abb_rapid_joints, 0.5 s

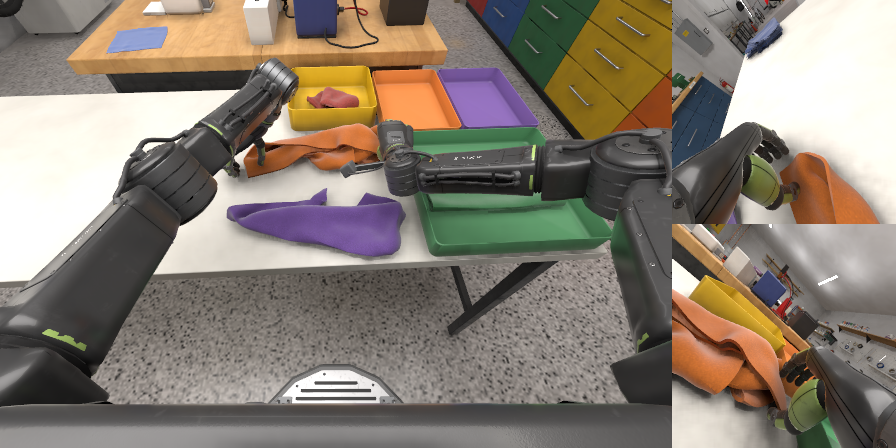R joints 84 28 -113 90 3 -62 105, 655 -120 35, 54 -7 -84, 84 2 54, 46, tips 15 16 124, 21 77 126, 4 78 126, -12 78 122, -27 80 109. L joints 74 3 -62 31 29 -112 124, 613 214 25, 1 0 -100, 26 -97 1, 42, tips 15 -18 124, 21 -75 126, 4 -76 125, -13 -76 121, -27 -78 109. Torso joints 354. Base. Head 0 55. Camera 96 0 511, 57 0 -82, 0 -100 0
T_ROB_R: MoveAbsJ [83.8,27.9,-112.9,89.8,3.5,-61.5,104.8], vmax, fine, tool0;
T_ROB_R: g_MoveTo 46.2;
T_ROB_R: Set_thumb [15.4,16.1,124.4];
T_ROB_R: Set_index [21.1,77.2,125.7];
T_ROB_R: Set_middle [4.3,77.6,125.7];
T_ROB_R: Set_ring [-12.1,78.4,121.9];
T_ROB_R: Set_little [-27.2,80.2,108.8];
T_ROB_L: MoveAbsJ [74.2,2.7,-61.8,31.2,28.7,-111.9,123.8], vmax, fine, tool0;
T_ROB_L: g_MoveTo 42.2;
T_ROB_L: Set_thumb [15.2,-18.4,124.4];
T_ROB_L: Set_index [20.6,-75.0,125.7];
T_ROB_L: Set_middle [4.0,-76.0,125.1];
T_ROB_L: Set_ring [-12.8,-76.3,121.2];
T_ROB_L: Set_little [-27.2,-77.9,108.8];
Set_torso [353.5];
Set_base [0.0,0.0,0.0];
Set_head [-0.1,55.1];

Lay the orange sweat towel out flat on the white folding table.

T_ROB_R: MoveAbsJ [83.5,26.7,-112.2,85.9,4.0,-59.0,104.0], vmax, fine, tool0;
T_ROB_R: g_MoveTo 46.0;
T_ROB_R: Set_thumb [15.3,16.0,124.4];
T_ROB_R: Set_index [21.2,77.9,125.7];
T_ROB_R: Set_middle [4.3,78.4,125.7];
T_ROB_R: Set_ring [-12.2,79.0,121.8];
T_ROB_R: Set_little [-27.0,80.9,108.8];
T_ROB_L: MoveAbsJ [73.8,2.6,-61.8,31.0,28.5,-111.5,124.0], vmax, fine, tool0;
T_ROB_L: g_MoveTo 41.7;
T_ROB_L: Set_thumb [15.1,-18.2,124.3];
T_ROB_L: Set_index [20.6,-75.1,125.7];
T_ROB_L: Set_ring [-12.8,-76.2,121.2];
T_ROB_L: Set_little [-27.1,-77.8,108.8];
Set_base [0.0,-0.1,0.0];
